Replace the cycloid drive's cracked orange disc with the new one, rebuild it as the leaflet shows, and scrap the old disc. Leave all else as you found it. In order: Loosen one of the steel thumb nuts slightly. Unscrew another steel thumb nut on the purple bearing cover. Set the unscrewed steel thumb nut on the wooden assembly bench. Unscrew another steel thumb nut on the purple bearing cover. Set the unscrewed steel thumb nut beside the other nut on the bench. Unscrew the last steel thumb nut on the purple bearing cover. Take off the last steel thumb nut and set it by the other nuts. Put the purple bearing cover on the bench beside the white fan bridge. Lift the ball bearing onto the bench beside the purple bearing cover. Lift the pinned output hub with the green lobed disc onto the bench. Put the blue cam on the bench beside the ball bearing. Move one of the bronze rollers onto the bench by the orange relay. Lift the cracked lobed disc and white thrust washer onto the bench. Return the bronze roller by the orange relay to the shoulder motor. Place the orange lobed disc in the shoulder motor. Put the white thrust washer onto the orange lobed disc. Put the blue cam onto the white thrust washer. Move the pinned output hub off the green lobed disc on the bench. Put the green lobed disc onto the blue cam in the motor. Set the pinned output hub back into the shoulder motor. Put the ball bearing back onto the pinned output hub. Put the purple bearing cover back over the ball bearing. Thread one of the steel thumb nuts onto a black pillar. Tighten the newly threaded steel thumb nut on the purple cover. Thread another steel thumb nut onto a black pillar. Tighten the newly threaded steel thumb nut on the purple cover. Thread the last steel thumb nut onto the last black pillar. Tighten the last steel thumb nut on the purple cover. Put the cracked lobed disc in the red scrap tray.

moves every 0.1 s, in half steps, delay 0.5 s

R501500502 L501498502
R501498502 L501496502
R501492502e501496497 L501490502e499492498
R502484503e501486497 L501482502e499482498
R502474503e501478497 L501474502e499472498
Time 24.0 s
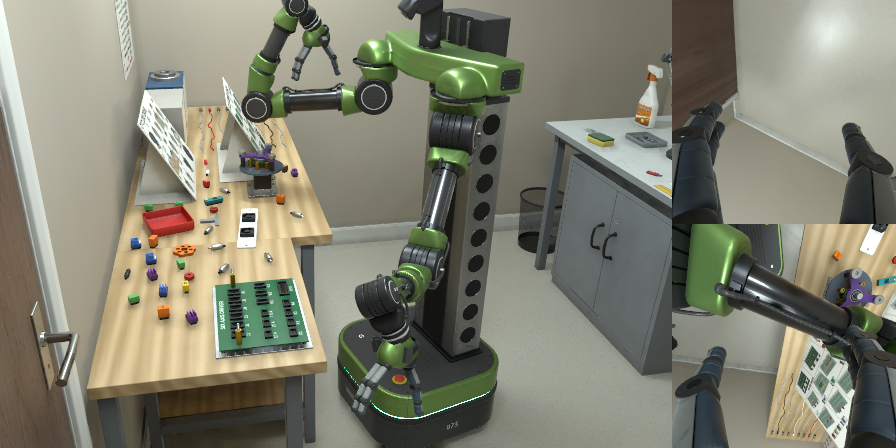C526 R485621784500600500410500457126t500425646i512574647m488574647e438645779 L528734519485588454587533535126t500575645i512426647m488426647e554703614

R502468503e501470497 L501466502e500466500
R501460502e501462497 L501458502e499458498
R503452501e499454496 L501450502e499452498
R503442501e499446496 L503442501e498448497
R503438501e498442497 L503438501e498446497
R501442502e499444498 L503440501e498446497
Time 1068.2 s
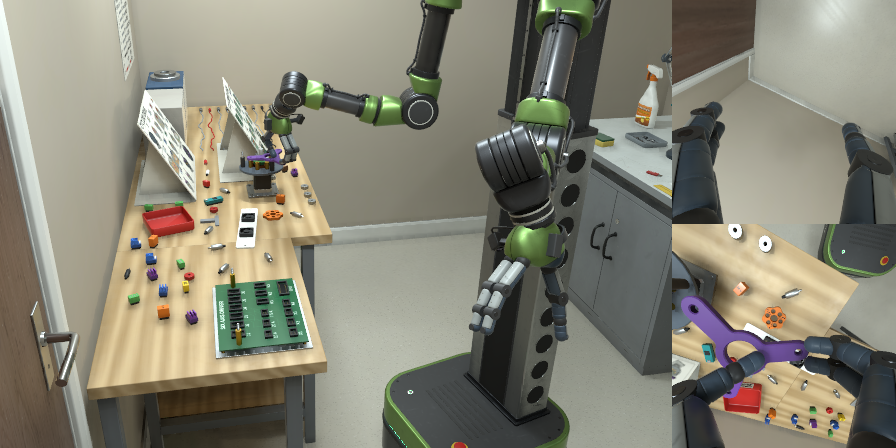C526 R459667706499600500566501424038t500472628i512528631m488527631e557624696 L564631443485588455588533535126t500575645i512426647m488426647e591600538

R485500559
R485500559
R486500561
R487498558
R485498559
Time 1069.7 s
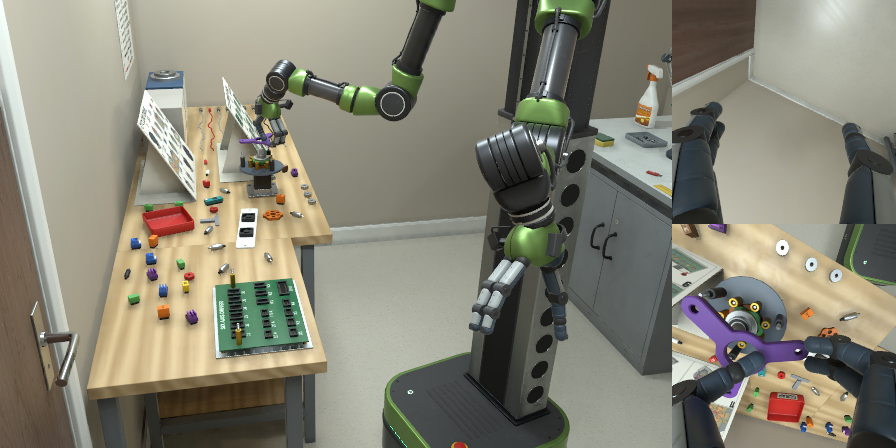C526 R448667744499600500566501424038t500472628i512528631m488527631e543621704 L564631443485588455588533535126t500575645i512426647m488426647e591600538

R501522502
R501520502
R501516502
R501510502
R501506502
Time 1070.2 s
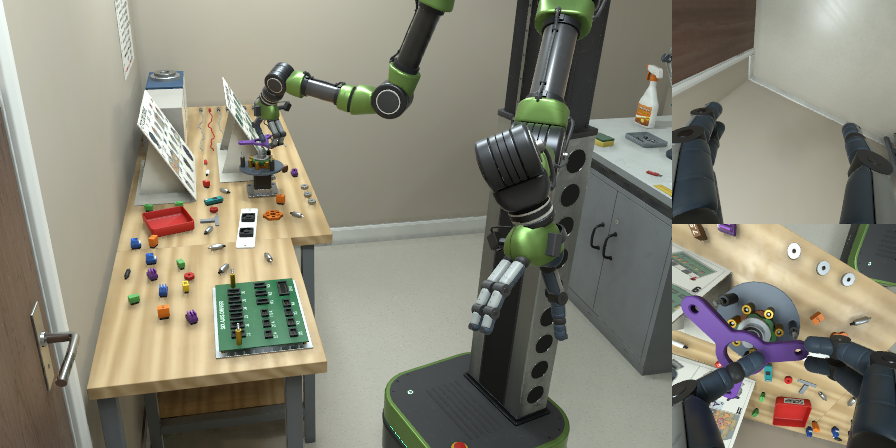C526 R447671749499600500566501425038t500472628i512528631m488527631e540620706 L564631443485588455588533535126t500575645i512426647m488426647e591600538

hold
hold
hold
R503500501
hold
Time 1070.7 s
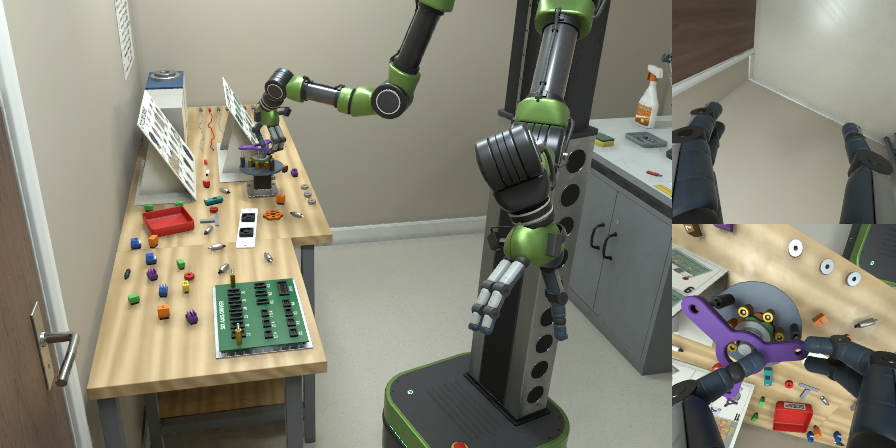C526 R447674749499600500566501424038t500472628i512528631m488527631e540620706 L564631443485588455588533535126t500575645i512426647m488426647e591600538

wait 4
R502500503
R502502503
hold
R504502502
R504502502500498500500
hold
R503500501
hold
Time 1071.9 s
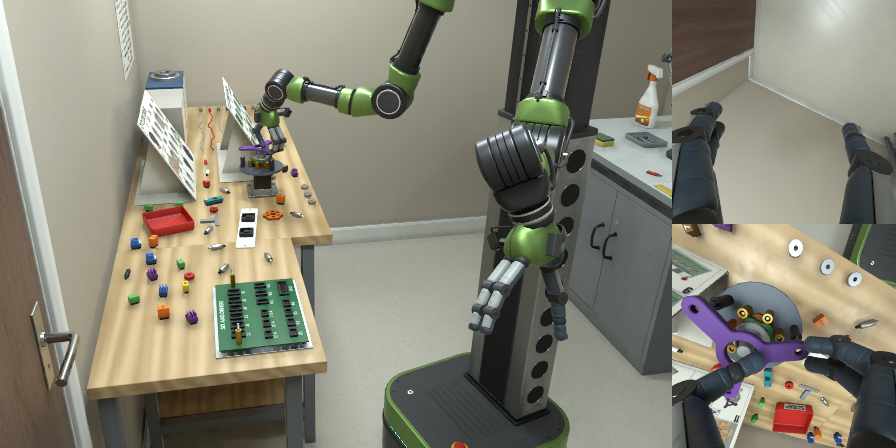C526 R447675749499600500566501424038t500472628i512528631m488527631e540620706 L564631443485588455588533535126t500575645i512426647m488426647e591600538

hold
hold
hold
hold
hold
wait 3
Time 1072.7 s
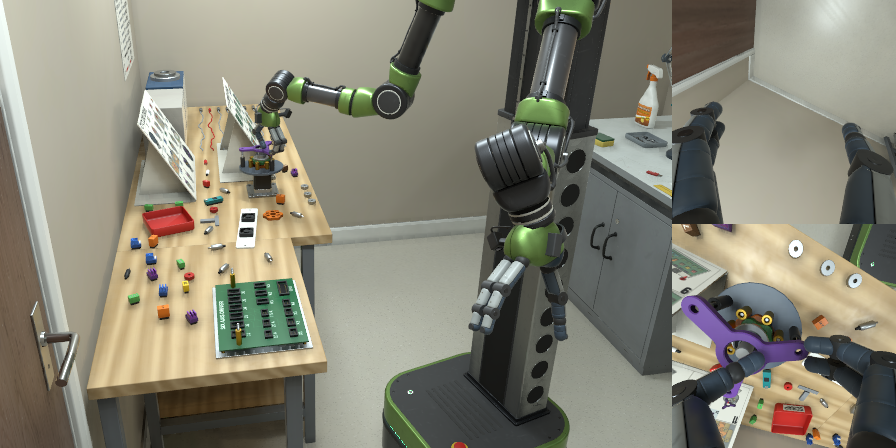C526 R447676749499600500566501425038t500472628i512528631m488527631e541620706 L564631443485588455588533535126t500575645i512426647m488426647e591600538

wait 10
R501500502
hold
hold
hold
R501500502 L501500502
R501506502 L501504502
R501508502e498508501 L501508502e499508498
hold
hold
hold
hold
L504498502
hold
R503500501
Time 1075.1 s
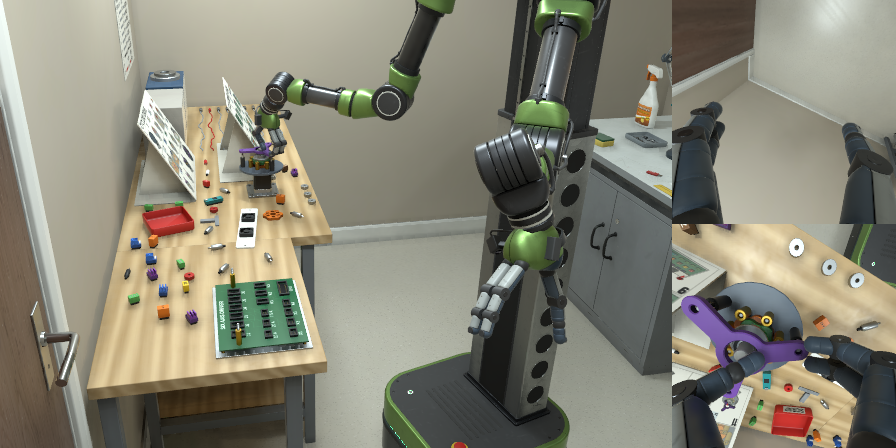C526 R447677749499600500566501425038t500472628i512528631m488527631e541621706 L564632443485588455588533535126t500575645i512426647m488426647e591601538

R501502502 L501500502
hold
R501500502
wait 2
Rt500503499i500497499m500497499
Rt500501500i500499500m500499500
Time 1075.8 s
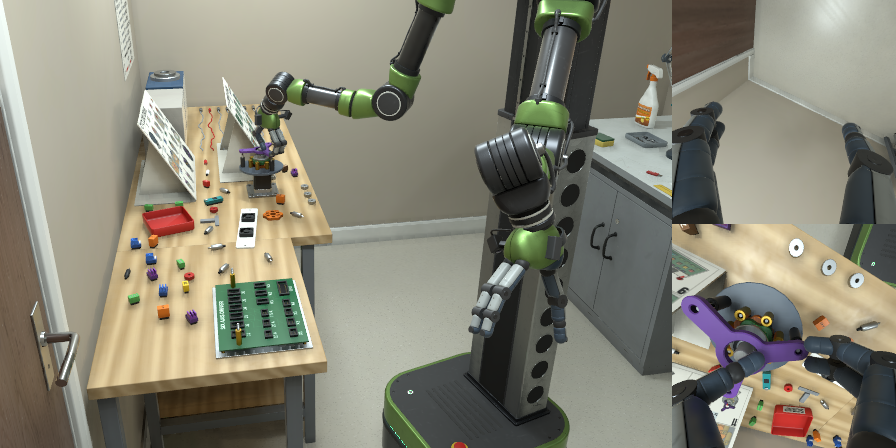C526 R447677749499600500566501425038t500472628i512528631m488527631e541621706 L564632443485588455588533535126t500575645i512426647m488426647e591601538

Rt500498500i500502500m500502500
Rt500497500i500503500m500503500
Rt500497500i500504500m500504500
Rt500497500
Rt500498501i500501500
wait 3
